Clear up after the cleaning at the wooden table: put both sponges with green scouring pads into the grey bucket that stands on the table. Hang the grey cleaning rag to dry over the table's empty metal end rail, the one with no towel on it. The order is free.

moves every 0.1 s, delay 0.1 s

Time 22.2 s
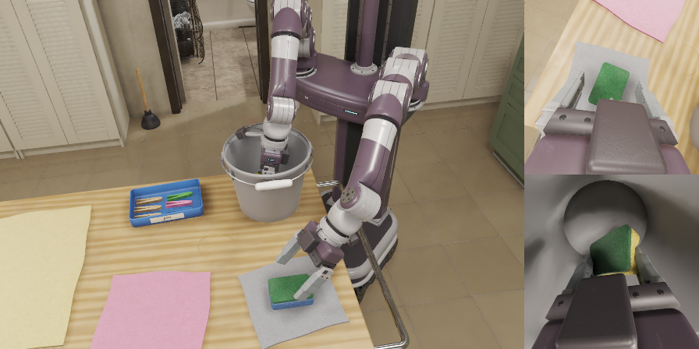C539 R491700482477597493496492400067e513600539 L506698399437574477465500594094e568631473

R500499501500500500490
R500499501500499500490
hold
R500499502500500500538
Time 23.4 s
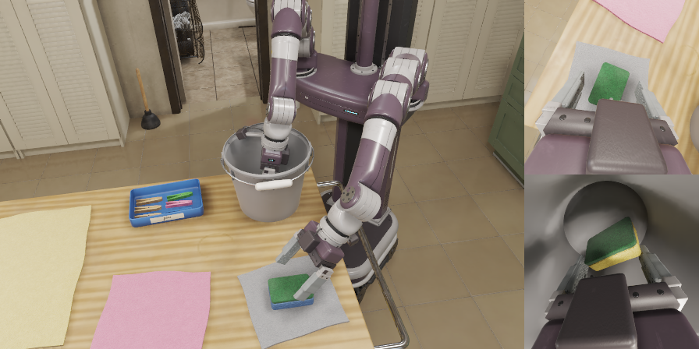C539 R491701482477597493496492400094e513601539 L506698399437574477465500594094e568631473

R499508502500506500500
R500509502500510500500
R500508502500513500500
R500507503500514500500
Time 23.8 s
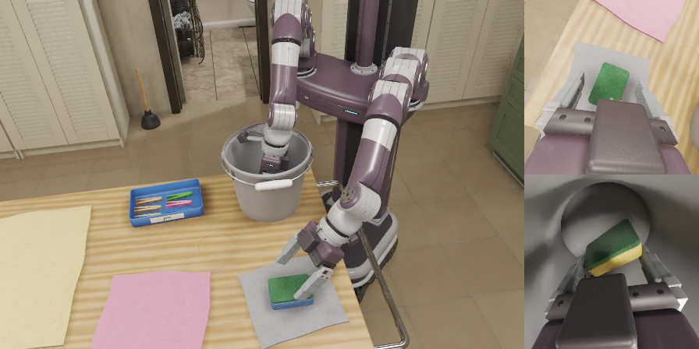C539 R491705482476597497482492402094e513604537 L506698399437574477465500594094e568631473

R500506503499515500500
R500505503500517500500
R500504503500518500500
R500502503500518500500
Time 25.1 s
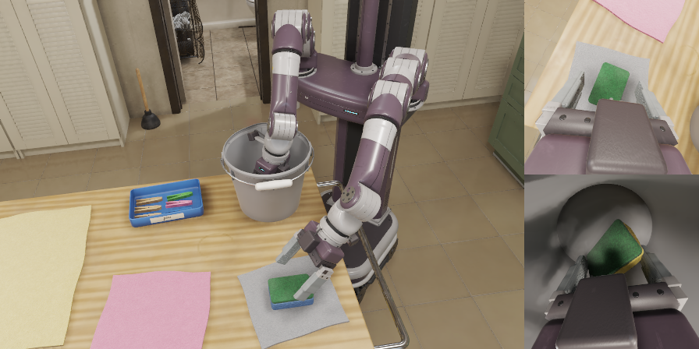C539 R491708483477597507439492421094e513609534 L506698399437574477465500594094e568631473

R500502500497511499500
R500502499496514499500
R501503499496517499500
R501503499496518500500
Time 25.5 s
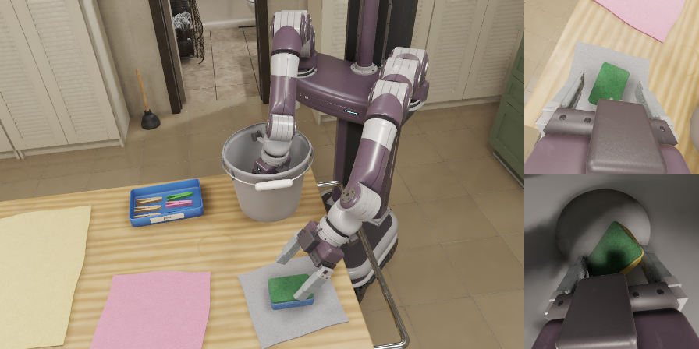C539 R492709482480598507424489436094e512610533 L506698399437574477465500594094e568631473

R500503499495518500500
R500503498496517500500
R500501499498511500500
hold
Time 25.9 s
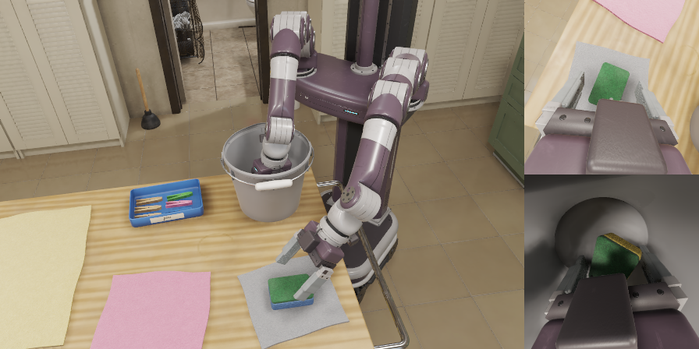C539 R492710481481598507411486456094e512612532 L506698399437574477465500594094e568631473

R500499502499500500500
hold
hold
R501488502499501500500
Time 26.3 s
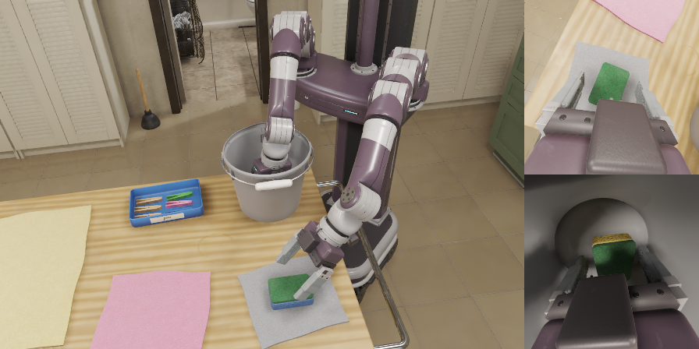C539 R492710481481598506411485456094e512611533 L506698399437574477465500594094e568631473

R502475504498502499500
R502461507497504499500
R501453510496506499500
R500448512495508498500
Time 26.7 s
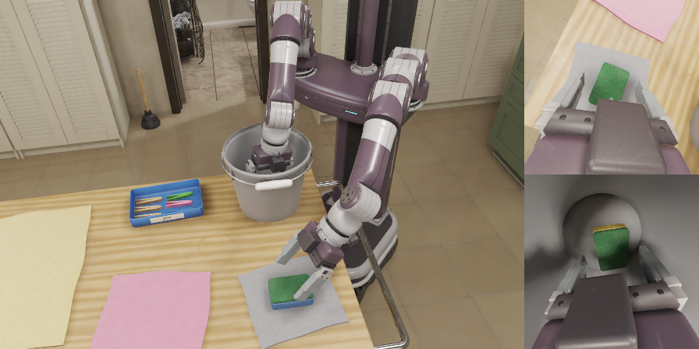C539 R492696483482598502409484462094e513600539 L506698399437574477465500594094e568631473

R498448515495508497500
R494449519494509497500
R490451522494510498500
R487455527494511498500
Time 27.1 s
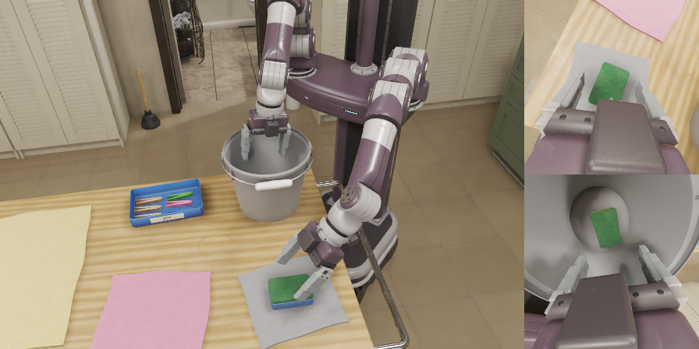C539 R490674490485599495404484476094e512585554 L506698399437574477466500594094e568631473

R483459531494512498500
R479466536495512497500
R476473540496512497500 L500500501
R476482545497513498500 L501507501
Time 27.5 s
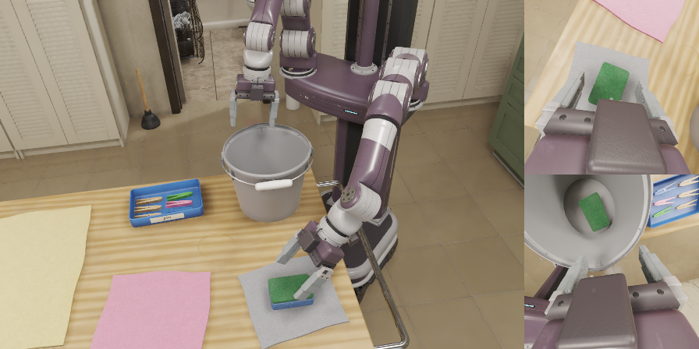C539 R482660505487598488401486494094e511574572 L506698399437574477466500594094e568632473

R477489549498513498500 L503515500
R478494550499513497500 L503519500
R478496551500513497500 L502520501
R478497551500514497500 L501517501
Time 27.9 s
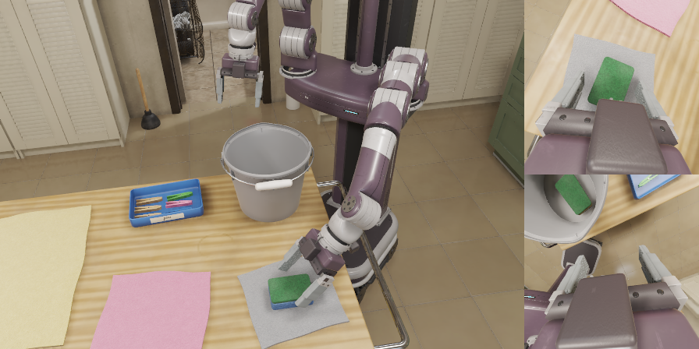C539 R473657526489599487401490514094e513570587 L507706399437574477466500594094e568638472

R478498549500515497500 L501514501499500500460
R481499544500513497500 L500507501499500500460
R484499537500511498500 L500502501500500500460
R488500528501509498500 L500499501500500500490
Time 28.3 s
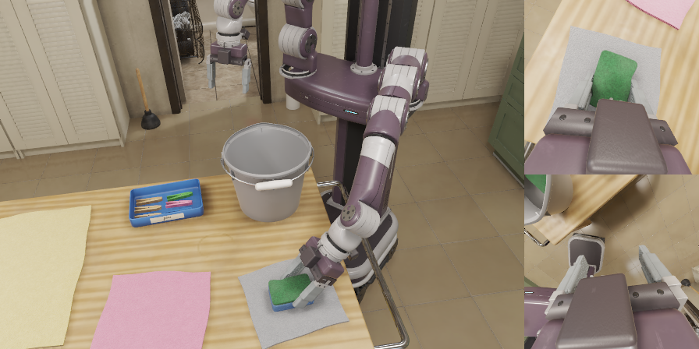C539 R466656544491599487405495532094e515568596 L507710399437574477466500594056e568641472

R492500520501506499500 L501500501500500500490
R495500511501503500500
hold
hold
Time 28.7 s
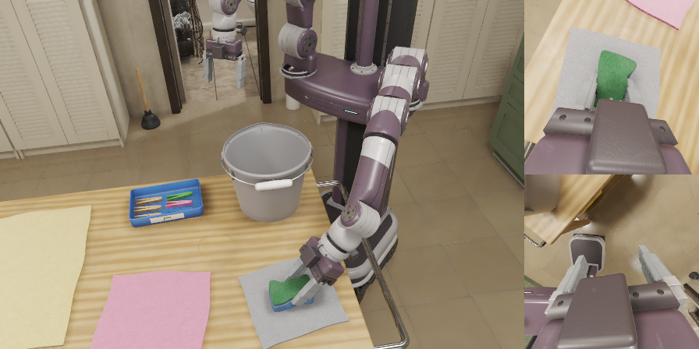C539 R464656549491599488407496538094e515568597 L507710399437574477466500594049e568641472

R500499501500500500500 L500499501500500500496
hold
hold
L500492506502497500500
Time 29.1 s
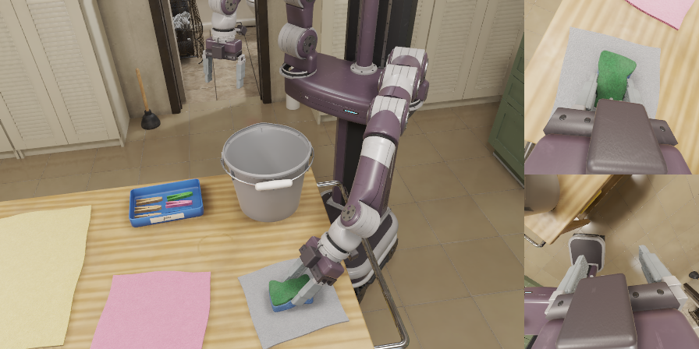C539 R464656549491599489407496538094e515568597 L507710399437574477466500594049e568641472

L499482513504495499500
L498470521505493498500
L497463527507491498500
L497459531508489498500
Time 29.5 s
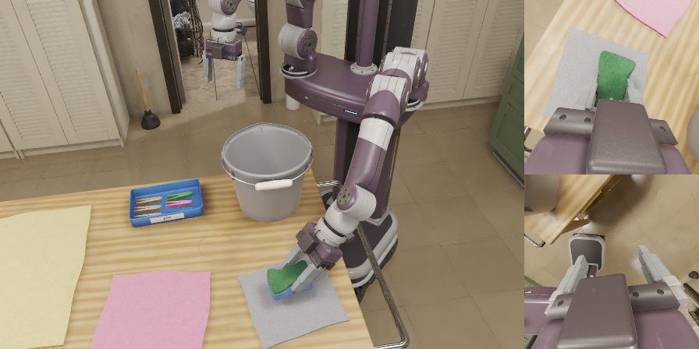C539 R463656549491599489407496538094e515568597 L506699406441577476456494589048e566623477

L497459533509489498500
L497460534509490497500
L496460535509490497500
L495460536509489498500
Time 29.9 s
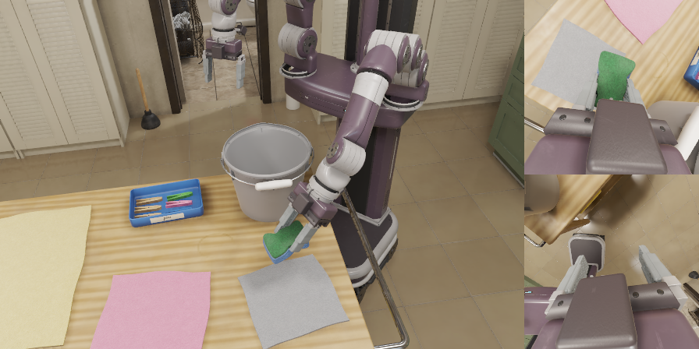C539 R463656549491599489407496538094e515568597 L505682421448582476441486580048e565602488

L495461536509489498500
L496463538509489497500
L495464539510489497500
L494466540509489497500
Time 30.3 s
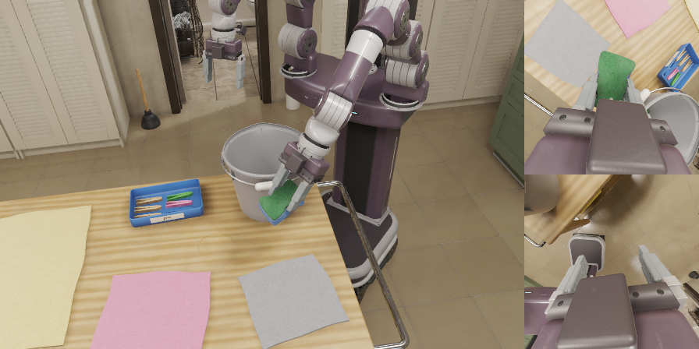C539 R463656549491599489407496538094e515568597 L503667436454586478428479566048e566589501

L494468542509489497500
L494471545509489498500
L493475546509489498500
L493483547510488497500
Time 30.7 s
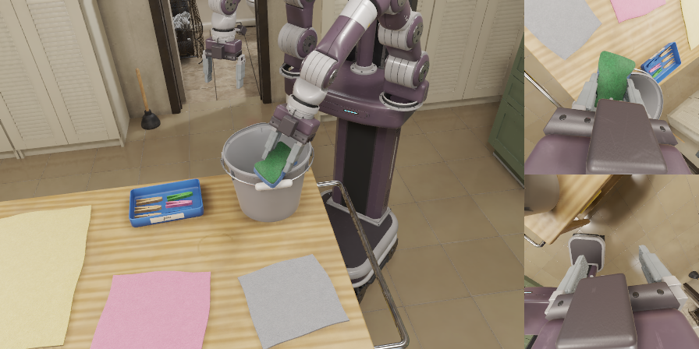C539 R463656549491599489407496538094e515568597 L501655455461590482417474550048e568580514

L492491546510488497500
R501500500 L492503539510488497500
L494514531509489497500
L496519521507491498500
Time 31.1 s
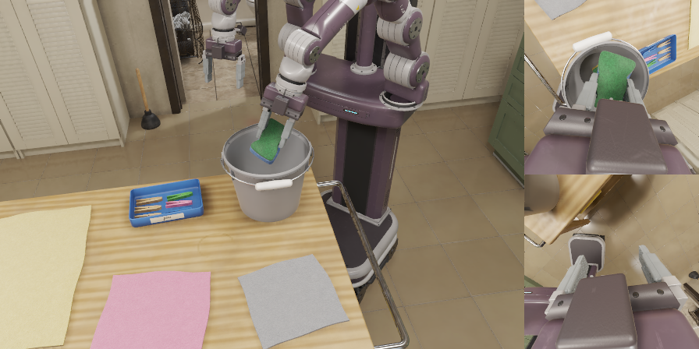C539 R463657549491599489407496538094e515568597 L498656472469594488409474531048e566578520

L498516514505494498500
L499509508503497499500
hold
hold
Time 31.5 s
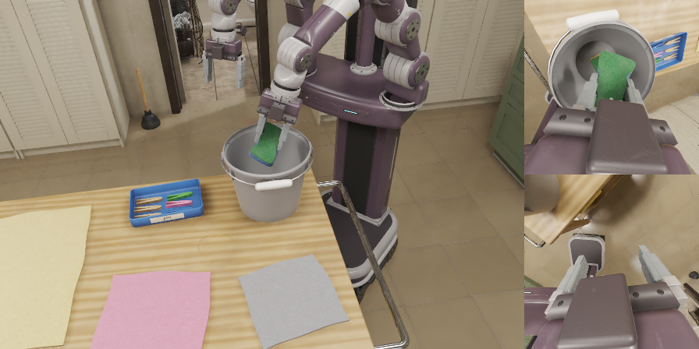C539 R463657549491599489407496538094e515568597 L497661475471595491407474524048e564579520

hold
L501499500
hold
L502499500
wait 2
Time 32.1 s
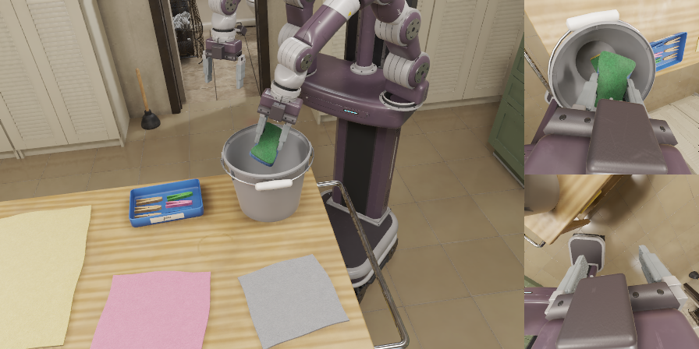C539 R463657549491599489407496538094e515568597 L498661475471595490407474524048e564579520

hold
L500510503502497499500
L499523505504494498500
L498534507506492498500
L497540508508490498500
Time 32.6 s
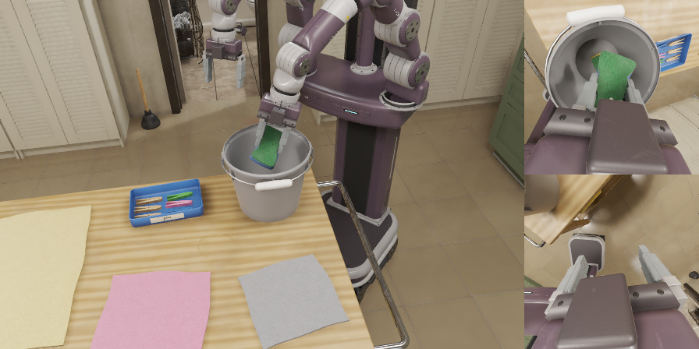C539 R463657549491599489407496538094e515568597 L497668476473596493405475518048e560582518

L497543509508489497500
L497543509508489497500
L498538508507490498500
L499532507506492498500
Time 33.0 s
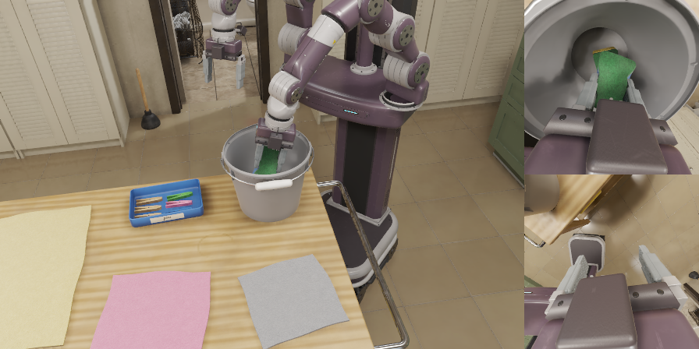C539 R463657549491599488407496538094e515568597 L495686480479598501402479499048e552591513

L499522505504494499500
L500514504502496499538
L501506502501498500500
hold
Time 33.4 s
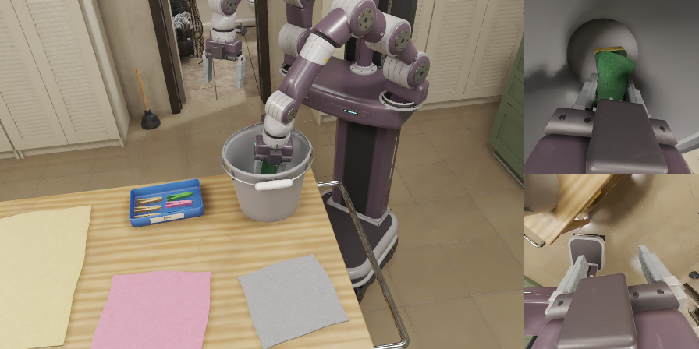C539 R463657549491599489407496538094e515568597 L495695482481598504402482490078e549595511

L501499500
hold
hold
L501497500
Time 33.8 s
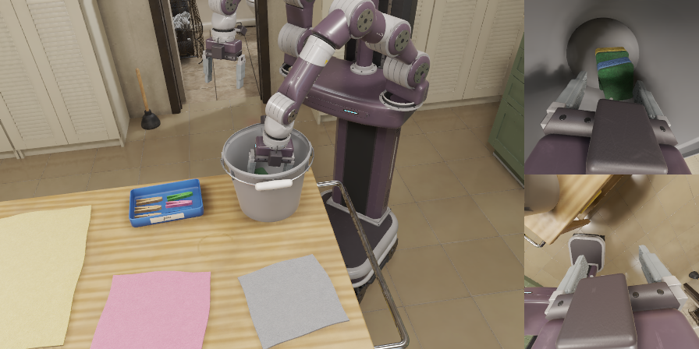C539 R463657549491599489407496538094e515568597 L495696482481598504402481490086e549595511

L500487498498503500500
L499475495496506500500
L499462492494509501500
L498452489492511502500
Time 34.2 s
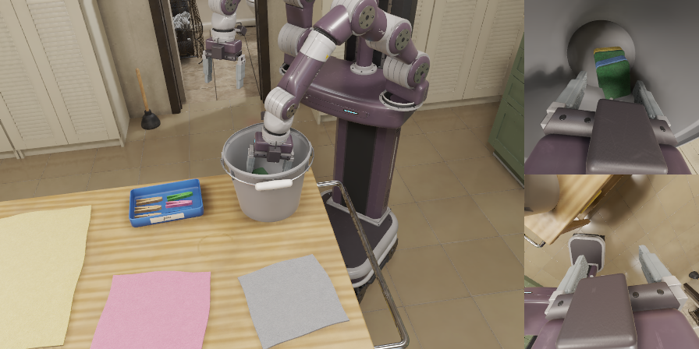C539 R463657549491599489407496538094e515568597 L494688480481598502402481497086e552590513

L498448486491513501500
L499449483491513501478
L501452477490514501500
L503457471490514502500
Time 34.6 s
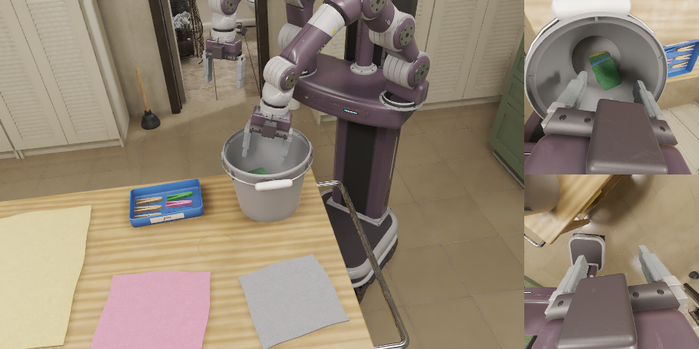C539 R463657549491599488407496538094e515568597 L493667473477597493404479518064e558584516

L506467463490515502500
L510479456491515502500
L512493451491514503500
L513505450491514503500
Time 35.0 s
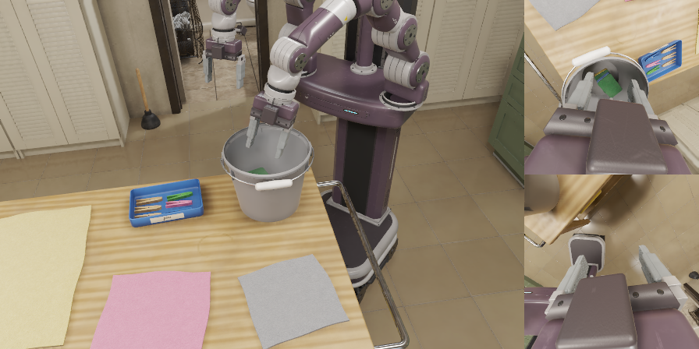C539 R463657549491599488407496538094e515568597 L496655456471595486412479542064e561585510

L514514451492514503500
L514520453492513503500
L515526456491513503500
L515531460491514503500
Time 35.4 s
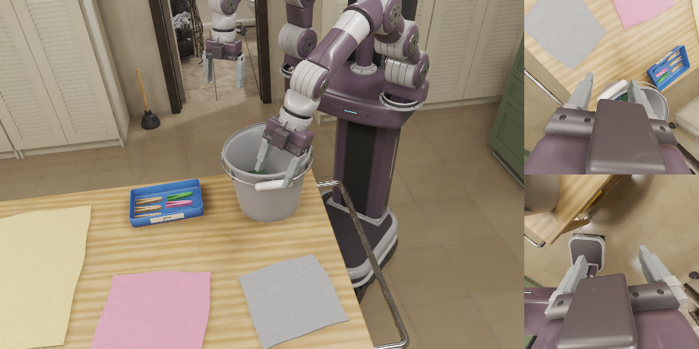C539 R463657549491599488407496538094e515568597 L501661435463591482423481561064e562593498

L514535464491514502500
L514538466491514502500
L514540469492514502500
L514541471492514502500
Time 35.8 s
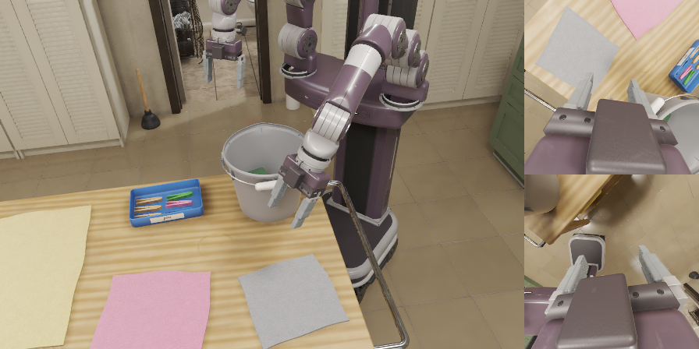C539 R464657549491599488407496538094e515568597 L506677419456588480439487579064e564605486

L514542472492514503500
L513541474491513503500
L512537477492511502500
L510531481494509501500
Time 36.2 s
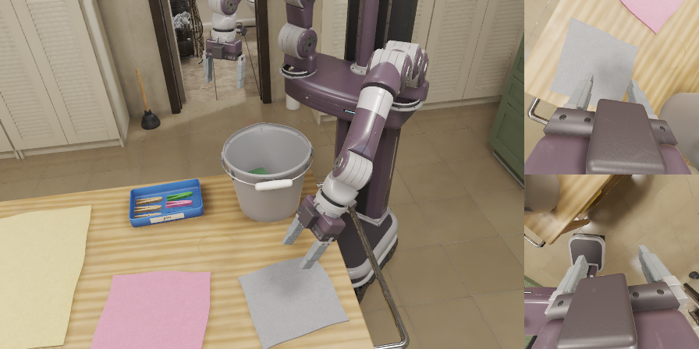C539 R464656549491599488407496538094e515568597 L512694407449584481458495590064e567622476

L507523487495507501500
L505516492496505501500
L503508496
hold
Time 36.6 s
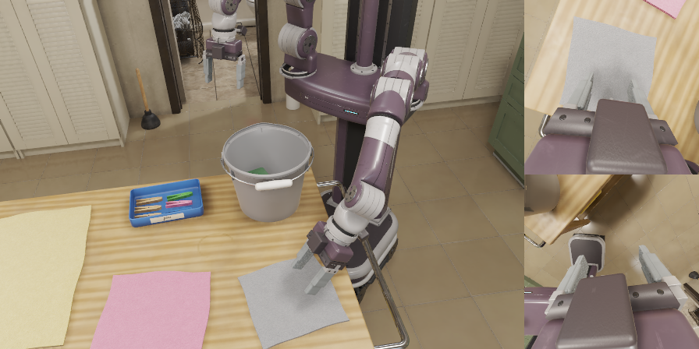C539 R464656549491599489407496538094e515568597 L515703401446582481467500594064e569631473

hold
hold
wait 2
L499499502
hold
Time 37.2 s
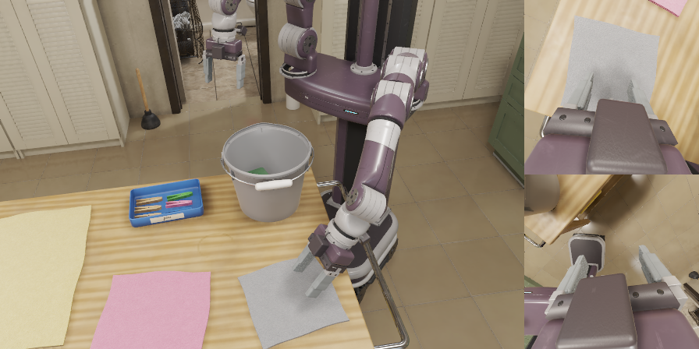C539 R464656549491599489407496538094e515568597 L514703401446582481467500594064e569631473

L500499502
hold
hold
L500500501
L500505502
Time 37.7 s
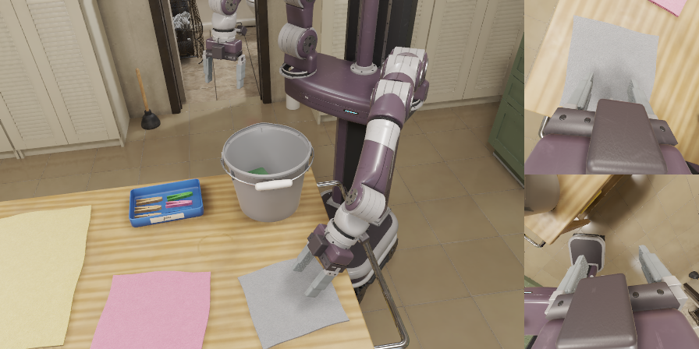C539 R464656549491599489407496538094e515568597 L514704402446582481467500594064e569631473

L500511503
L500514503
L500513502
L500509502
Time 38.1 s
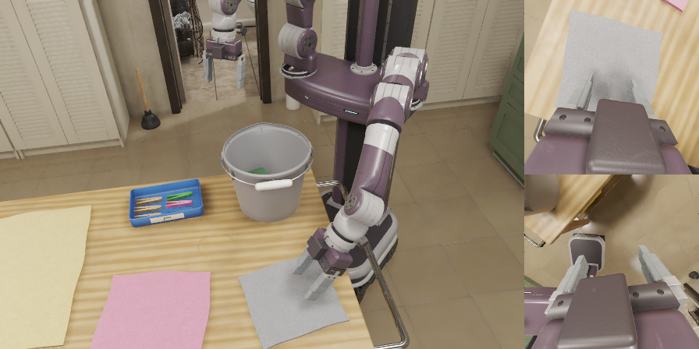C539 R464656549491599489407496538094e515568597 L514709402446582481467500594064e568634473

L501504501
L501503501
L501502501
L500502501
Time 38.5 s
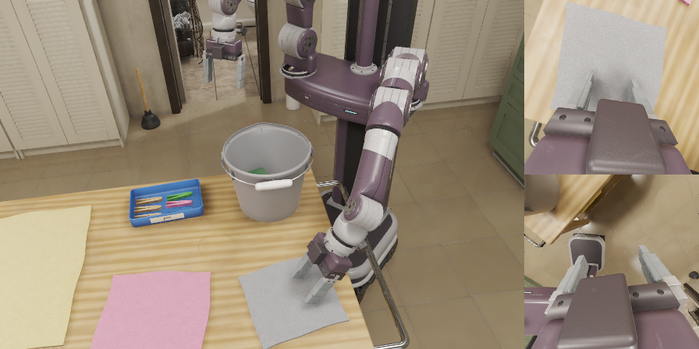C539 R464656549491599489407496538094e515568597 L514711402446582481467500594064e568636473

L500503501
hold
hold
L500503501
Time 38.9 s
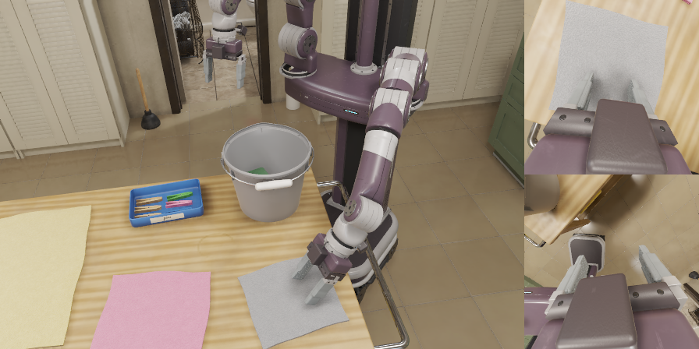C539 R464656549491599488407496538094e515568597 L514712402446582481467500594064e568636472

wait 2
L500503501501500499490
L500504501501500498490
L500504501501500497490
L500504502501500497490
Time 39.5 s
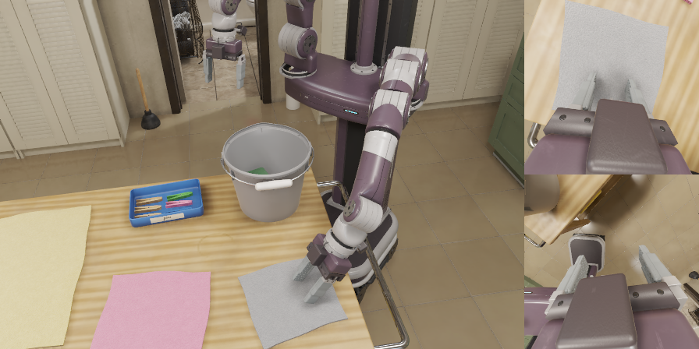C539 R464656549491599489407496538094e515568597 L514712402447583481467500594055e568638472

L500504502500500499490
L501503502500500501490
L501503501500500502490
L501503501499500502490
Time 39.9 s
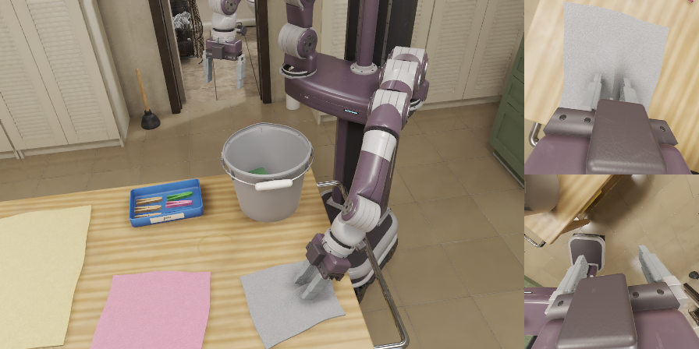C539 R464657549491599489407496538094e515568597 L514712402447583481467500594035e568637472

L501503502500500500490
L501504502501500498490
L500504502501500498490
L500504502501500498491
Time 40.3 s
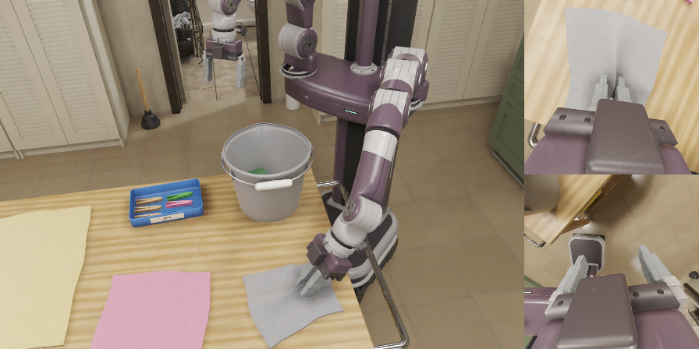C539 R464656549491599488407496538094e515568597 L514712402447583481467501594016e568637472

L500504502501500499492
L501504501500501500500
hold
L501503501500500500500
